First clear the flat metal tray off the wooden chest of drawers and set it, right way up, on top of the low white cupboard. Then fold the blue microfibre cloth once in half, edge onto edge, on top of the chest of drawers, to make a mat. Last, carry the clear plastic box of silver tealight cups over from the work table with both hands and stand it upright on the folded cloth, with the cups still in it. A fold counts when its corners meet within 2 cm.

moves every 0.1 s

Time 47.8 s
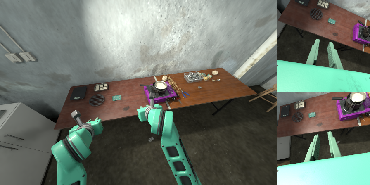C548 R509618326480570569596500528026e563626215 L442618306479570568596500529026e458620180 E483549

B512459498
B513456497
B514452497
B515449497
B516446497
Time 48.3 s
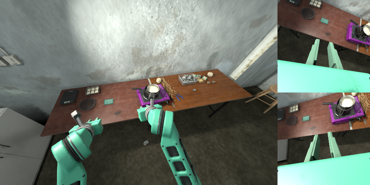C548 R509618326480570569596500528026e563626215 L442618306479570568596500529026e459620180 E483549

B516444497
B517441497
B518438497
B519437497
B520434496
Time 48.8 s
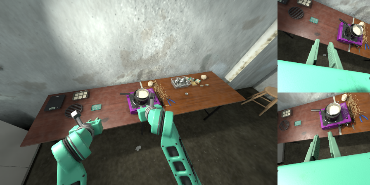C548 R509618326480570569596500528026e563626215 L442618306479570568596500529026e458620180 E483549

B520432496
B520431496
B520431496
B521430496
B521428496
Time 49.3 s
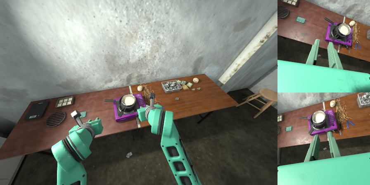C548 R509618326480570569596500528026e563626215 L442618306479570568596500529026e459620181 E483549

B521428496
B521427496
B521428496
B521428496
B522427496
